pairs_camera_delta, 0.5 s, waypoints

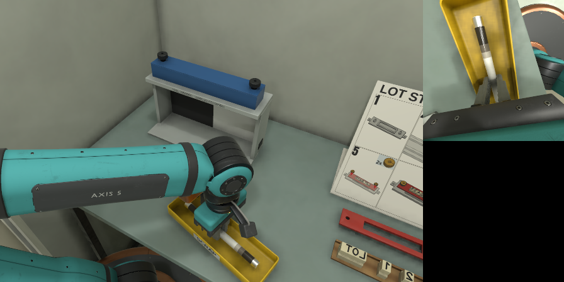R 18 204 659, -1 72 70, -69 50 -53, 15. Camera 627, 2 -72 -69

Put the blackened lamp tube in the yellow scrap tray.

position x=+0 y=+4 z=+4 grip=-5
